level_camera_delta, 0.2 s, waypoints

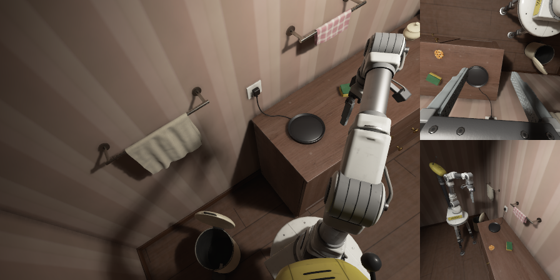R 287 692 457, 0 100 0, -87 0 -49, 80. Camera 1973, -20 83 52, 97 23 0

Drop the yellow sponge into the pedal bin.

R500522500
